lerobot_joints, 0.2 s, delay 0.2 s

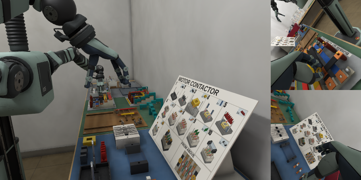R joints 170 74 59 130 84 -23 -49, 369 -293 304, -1 0 -100, 95 30 -1, 81, tips 13 -10 103, 18 89 104, 3 90 105, -11 90 102. L joints 130 68 -25 54 -47 -83 -108, 320 574 56, 3 -3 -100, -4 100 -3, 11, tips 12 -28 104, 20 -51 105, 5 -53 105, -9 -36 47. Torso joints 743. Base. Camera 367 -780 394, 16 96 -23, 98 -17 -4
{"right_j1.pos": 169.8, "right_j2.pos": 74.3, "right_j3.pos": 59.3, "right_j4.pos": 129.6, "right_j5.pos": 83.7, "right_j6.pos": -22.6, "right_j7.pos": -49.3, "right_grip.pos": 100, "right_thumb_x.pos": 12.5, "right_thumb_y.pos": -10.4, "right_thumb_z.pos": 103.3, "right_index_x.pos": 17.8, "right_index_y.pos": 89.0, "right_index_z.pos": 104.3, "right_middle_x.pos": 3.3, "right_middle_y.pos": 89.6, "right_middle_z.pos": 105.3, "right_ring_x.pos": -10.6, "right_ring_y.pos": 89.9, "right_ring_z.pos": 102.2, "left_j1.pos": 130.4, "left_j2.pos": 67.7, "left_j3.pos": -25.3, "left_j4.pos": 53.6, "left_j5.pos": -47.2, "left_j6.pos": -83.4, "left_j7.pos": -108.4, "left_grip.pos": 14, "left_thumb_x.pos": 12.2, "left_thumb_y.pos": -28.0, "left_thumb_z.pos": 104.5, "left_index_x.pos": 19.6, "left_index_y.pos": -50.9, "left_index_z.pos": 104.7, "left_middle_x.pos": 5.2, "left_middle_y.pos": -53.2, "left_middle_z.pos": 104.9, "left_ring_x.pos": -8.8, "left_ring_y.pos": -35.8, "left_ring_z.pos": 46.6, "t1.pos": 742.8, "forward.pos": 0.0, "left.pos": 0.0, "turn_left.pos": 0.0}

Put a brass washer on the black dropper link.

{"right_j1.pos": 169.8, "right_j2.pos": 74.3, "right_j3.pos": 59.3, "right_j4.pos": 129.6, "right_j5.pos": 83.7, "right_j6.pos": -22.6, "right_j7.pos": -49.3, "right_grip.pos": 100, "right_thumb_x.pos": 12.5, "right_thumb_y.pos": -10.3, "right_thumb_z.pos": 103.3, "right_index_x.pos": 17.8, "right_index_y.pos": 89.0, "right_index_z.pos": 104.3, "right_middle_x.pos": 3.3, "right_middle_y.pos": 89.6, "right_middle_z.pos": 105.3, "right_ring_x.pos": -10.6, "right_ring_y.pos": 89.9, "right_ring_z.pos": 102.2, "left_j1.pos": 128.4, "left_j2.pos": 67.9, "left_j3.pos": -23.7, "left_j4.pos": 53.2, "left_j5.pos": -46.5, "left_j6.pos": -83.0, "left_j7.pos": -109.2, "left_grip.pos": 0, "left_thumb_x.pos": 12.9, "left_thumb_y.pos": -42.2, "left_thumb_z.pos": 99.5, "left_index_x.pos": 18.7, "left_index_y.pos": -45.0, "left_index_z.pos": 102.8, "left_middle_x.pos": 4.9, "left_middle_y.pos": -45.8, "left_middle_z.pos": 102.0, "left_ring_x.pos": -8.6, "left_ring_y.pos": -35.5, "left_ring_z.pos": 46.8, "t1.pos": 742.9, "forward.pos": 0.0, "left.pos": 0.0, "turn_left.pos": 0.0}
